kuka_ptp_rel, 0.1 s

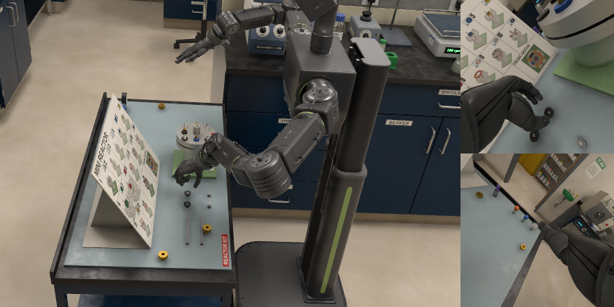R joints 92 99 -93 133 66 -60 39, 408 -370 209, 0 -1 -100, 100 1 0, 23, tips 46 87 62, 23 120 82, 4 126 89, -15 122 82, -33 103 72. L joints 75 60 -106 128 28 -54 71, 432 160 59, 0 0 -100, -94 34 0, 30, tips 13 -18 104, 20 -60 106, 6 -61 105, -8 -34 55, -18 -33 50. Torso joints 730. Base. Camera 452 1534 1146, -8 -82 -57, -100 4 8

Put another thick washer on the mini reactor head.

L: PTP_REL {A1 -0.56, A2 -0.12, A3 -0.12, A4 -0.61, A5 -0.63, A6 0.52, A7 0.13}
L: GRIP(30.0)
